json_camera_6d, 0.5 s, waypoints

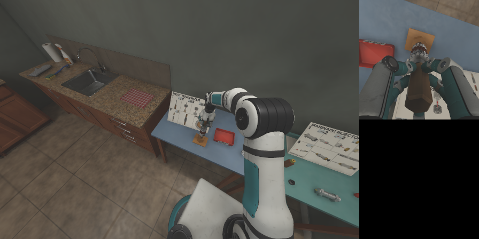R 189 32 891, 0 62 79, -45 -70 55, 23, tips 0 -21 145, 18 -6 144, 11 15 144, -12 15 144, -20 -4 144. Base. Camera 981, 0 -61 -79
{"arm": {"position": [0.189, 0.032, 0.891], "rotation": [-0.892, 0.355, -0.280, -0.453, -0.701, 0.552], "gripper": 0.023, "thumb": [0.000, -0.021, 0.145], "index": [0.018, -0.006, 0.144], "middle": [0.011, 0.015, 0.144], "ring": [-0.012, 0.015, 0.144], "little": [-0.020, -0.004, 0.144]}, "base": [0.000, 0.000, 0.000]}

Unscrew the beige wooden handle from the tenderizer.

{"arm": {"position": [0.189, 0.031, 0.888], "rotation": [-0.044, 0.785, -0.618, -0.999, -0.037, 0.024], "gripper": 0.009, "thumb": [0.000, 0.009, 0.123], "index": [-0.018, 0.005, 0.113], "middle": [-0.010, -0.015, 0.114], "ring": [0.011, -0.015, 0.112], "little": [0.020, -0.002, 0.112]}, "base": [0.000, 0.000, 0.000]}
